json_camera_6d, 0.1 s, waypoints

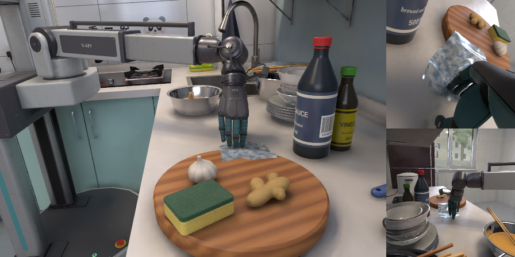R 127 21 755, 7 87 50, -11 50 -86, 50, tips 15 15 122, 21 80 123, 4 80 122, -12 81 120, -28 82 106. Camera 1141, -6 -93 -36
{"arm": {"position": [0.127, 0.021, 0.755], "rotation": [0.992, -0.003, -0.128, -0.109, 0.502, -0.858], "gripper": 0.050, "thumb": [0.015, 0.015, 0.122], "index": [0.021, 0.080, 0.123], "middle": [0.004, 0.080, 0.122], "ring": [-0.012, 0.081, 0.120], "little": [-0.028, 0.082, 0.106]}}

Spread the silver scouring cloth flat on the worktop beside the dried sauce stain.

{"arm": {"position": [0.119, 0.003, 0.812], "rotation": [0.989, 0.011, -0.151, -0.135, 0.515, -0.847], "gripper": 0.050, "thumb": [0.015, 0.015, 0.122], "index": [0.021, 0.080, 0.123], "middle": [0.005, 0.081, 0.123], "ring": [-0.012, 0.081, 0.120], "little": [-0.028, 0.082, 0.106]}}
